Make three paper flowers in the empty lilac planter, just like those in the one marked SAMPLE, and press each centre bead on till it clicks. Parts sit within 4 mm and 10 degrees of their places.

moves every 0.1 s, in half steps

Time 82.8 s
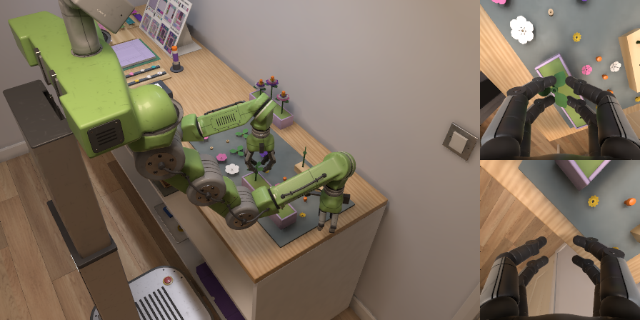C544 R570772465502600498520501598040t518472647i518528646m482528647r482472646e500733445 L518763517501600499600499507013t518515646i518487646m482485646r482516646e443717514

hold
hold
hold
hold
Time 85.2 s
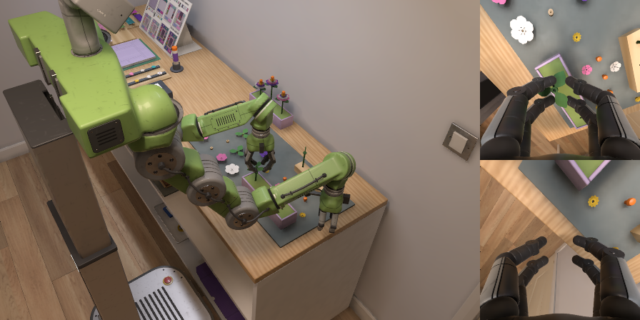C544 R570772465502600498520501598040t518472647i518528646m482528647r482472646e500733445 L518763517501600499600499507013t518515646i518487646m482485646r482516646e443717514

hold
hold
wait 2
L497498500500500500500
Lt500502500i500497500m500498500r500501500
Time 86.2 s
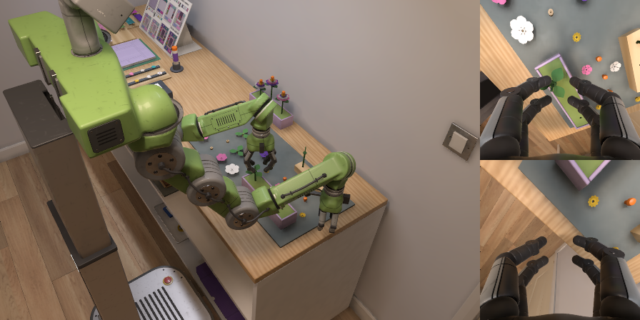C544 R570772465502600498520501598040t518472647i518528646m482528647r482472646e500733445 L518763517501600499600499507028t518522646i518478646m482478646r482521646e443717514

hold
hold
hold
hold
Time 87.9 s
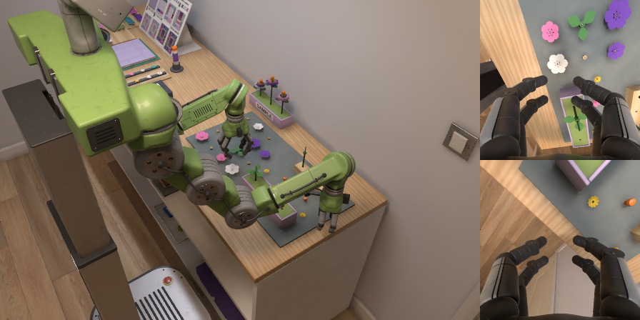C544 R570772465502600498520501598040t518472647i518528646m482528647r482472646e500732445 L496764537501600499593500536040t518528646i518472646m482472646r482528646e425720519

L477578525500478500500t500502500i500498500m500498500r500502500
L484576515500480500500r500502500
L489566509502482501500t500502500i500498500m500498500r500502500
L492550504501488498500i500498500m500498500r500502500
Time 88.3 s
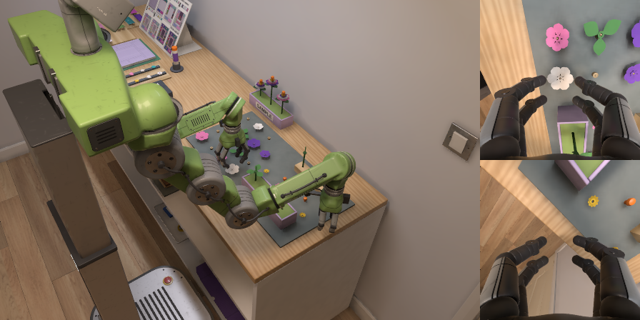C544 R570772465502600498520501598040t518472647i518528646m482528647r482472646e500732445 L494779540500600499588500548044t518530646i518470646m482470646r482530646e421729519

L494538501501496498500
L497520500
hold
hold
hold
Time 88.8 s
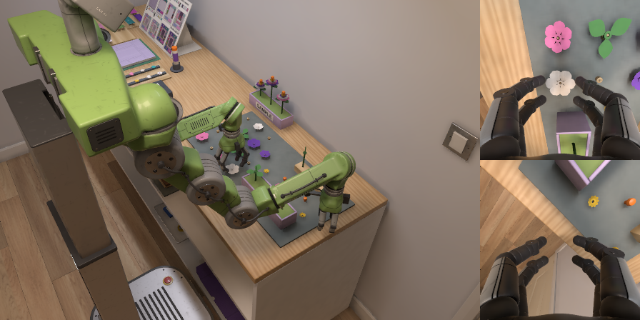C544 R570772465502600498520501598040t518472647i518528646m482528647r482472646e500732445 L494783540501600500587500549046t518531646i518469646m482469646r482531646e420731519

L497502500
L499508502
L499512502
L499516502
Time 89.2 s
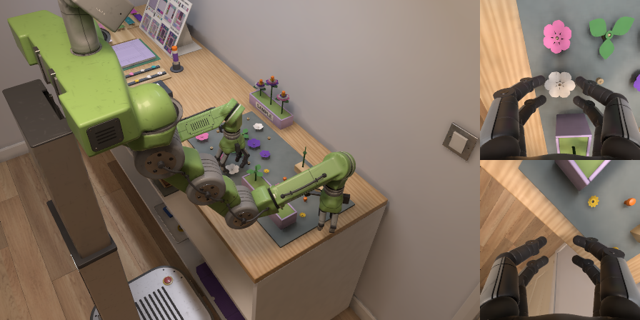C544 R570772465502600498520501598040t518472647i518528646m482528647r482472646e500732445 L494785540501600500587500549046t518531646i518469646m482469646r482531646e420731519

L497518500
L497518500
L496514502
L496512502
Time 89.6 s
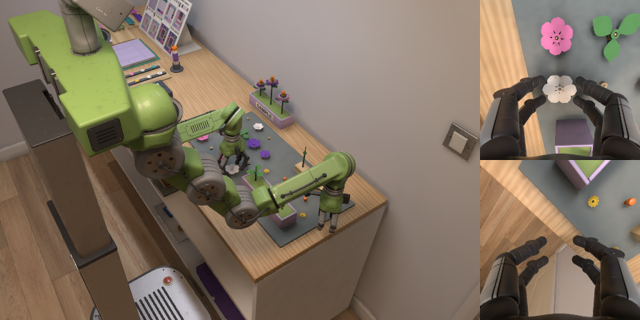C544 R570772465502600498520501598040t518472647i518528646m482528647r482472646e500732445 L494788540501600500587500549046t518531646i518469646m482469646r482531646e420733519

L497506500
hold
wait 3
L498496499
hold
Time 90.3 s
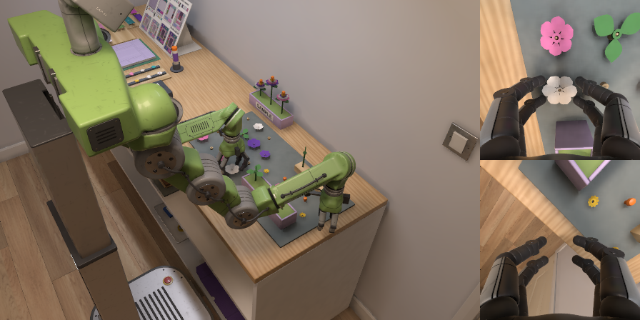C544 R570772465502600498520501598040t518472647i518528646m482528647r482472646e500732445 L494789540501600500587500549046t518531646i518469646m482469646r482531646e420733519

L498496499
hold
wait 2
Lt500496500i500504500m500505500r500495500
hold
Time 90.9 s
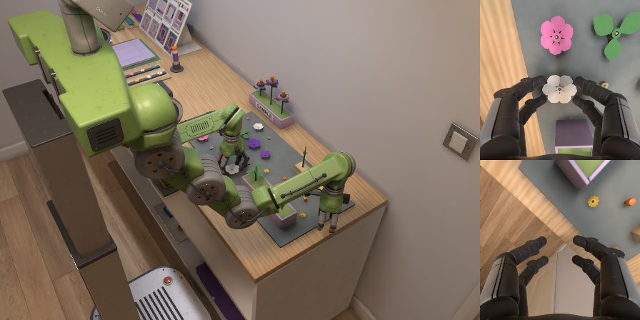C544 R570772465502600498520501598040t518472647i518528646m482528647r482472646e500732445 L494789540501600500587500549042t518529646i518471646m482471646r482529646e420733519

Lt500496500i500505500m500505500r500495500
Lt500496500i500504500m500505500r500495500
Lt500499500i500504500m500505500r500495500
Lt500499500i500503500m500503500r500497500
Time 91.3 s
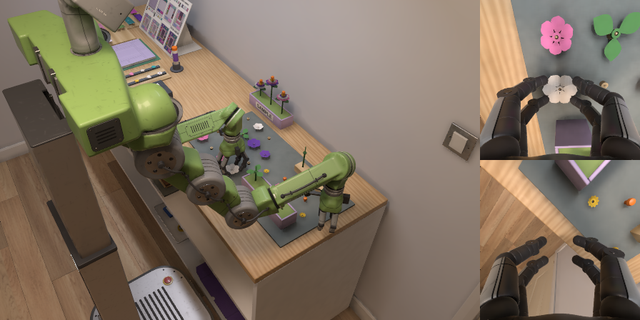C544 R570772465502600498520501598040t518472647i518528646m482528647r482472646e500732445 L494789540501600500587499549037t518526646i518474647m482474647r482525647e420733519

Li500503499m500503499r500498499
hold
hold
Lm500502499r500497499
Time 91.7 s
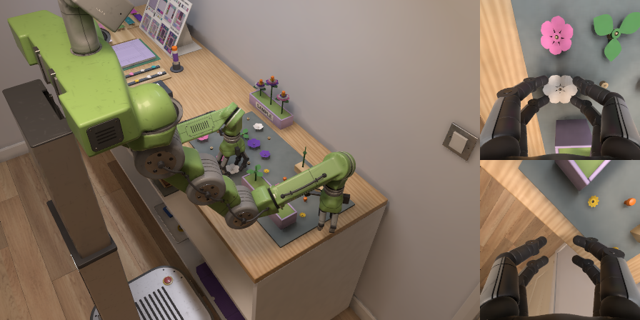C544 R570772465502600498520501598040t518472647i518528646m482528647r482472646e500732445 L494789540501600500587500549037t518527647i518474646m482475646r482526646e420733519

hold
hold
L499502502
hold
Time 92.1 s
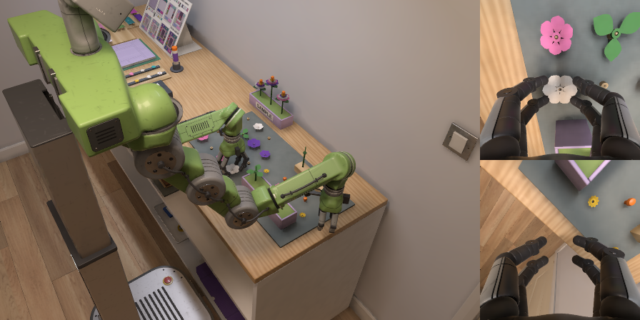C544 R570772465502600498520501598040t518472647i518528646m482528647r482472646e500732445 L494789540501600500587500549037t518527647i518474646m482474646r482525646e420733519

L497502500
Lr500498500
hold
hold
Li500502500
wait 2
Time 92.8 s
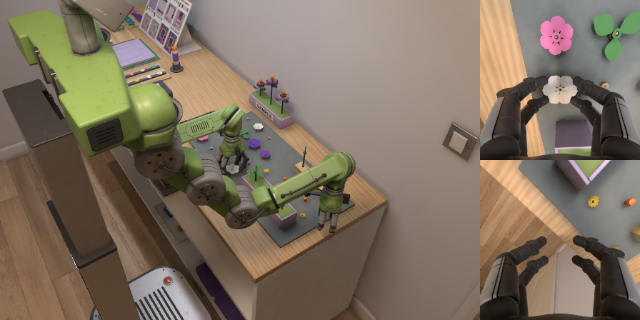C544 R570772465502600498520501598040t518472647i518528646m482528647r482472646e500732445 L494789540501600500587499549037t518527647i518474646m482474646r482526646e420733519

hold
L497498500
L497496500
L496496499
L497494498
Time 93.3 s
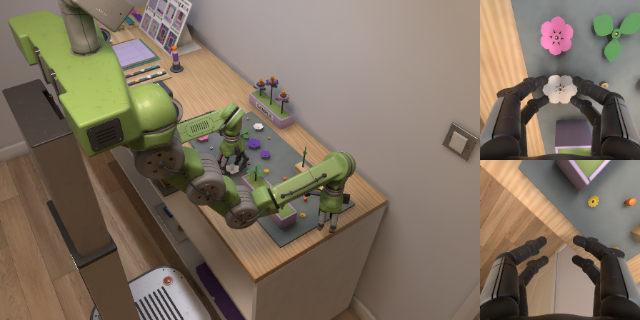C544 R570772465502600498520501598040t518472647i518528646m482528647r482472646e500732445 L494789540501600500587500549037t518527647i518474646m482474646r482526647e420733519

L497492498
L497492500t500498499m500502500
L497494500
L499494502r500497499
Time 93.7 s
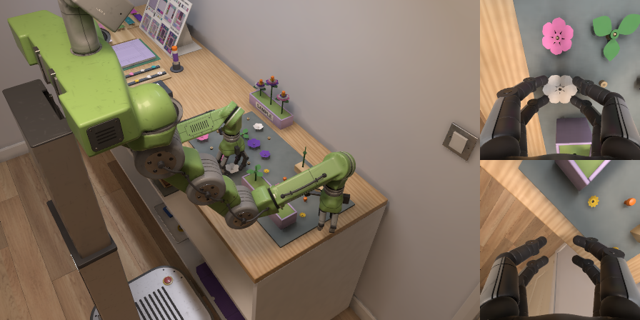C544 R570772465502600498520501598040t518472647i518528646m482528647r482472646e500732445 L494787540501600500587499549037t518526646i518474647m482474646r482526647e420733519

L498494499
L497494500
L497496500
hold
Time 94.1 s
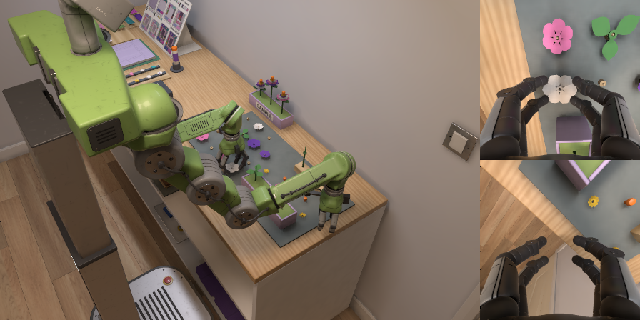C544 R570772465502600498520501598040t518472647i518528646m482528647r482472646e500732445 L494787540501600500587500549037t518526646i518473647m482474647r482525646e420732519

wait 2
L498484499
L500468497
Re502500501 L500450497e508476503
L498440499
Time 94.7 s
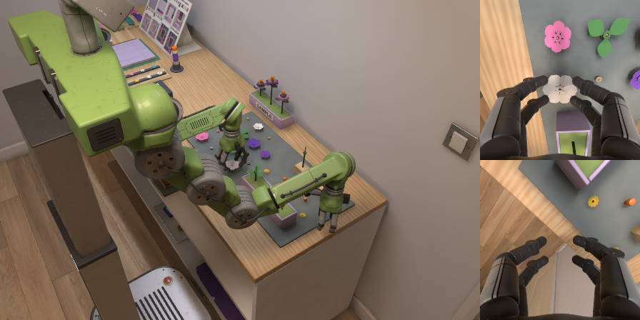C544 R570772465502600498520501598040t518472647i518528646m482528647r482472646e500732445 L494781540501600500587499549037t518526646i518473647m482474647r482525646e420730519

L502428494
L507424488
L520430475
L531442464i500503499m500503499r500498500
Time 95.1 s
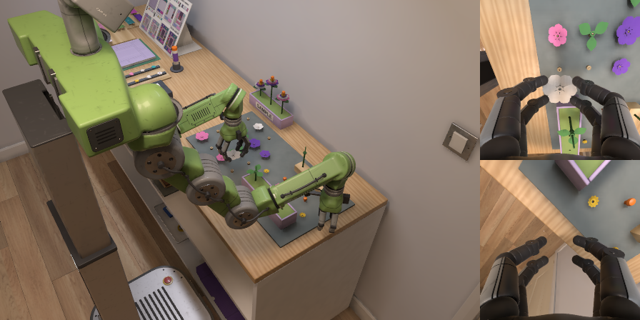C544 R570772465502600498520501598040t518472647i518528646m482528647r482472646e500732445 L496767537501600500587499549037t518526646i518473647m482474647r482525646e423723519

L544452453
L552458449
L553466444t500499500
Re502500501 L550472442t500499500i500502500m500502500r500497499e548466485
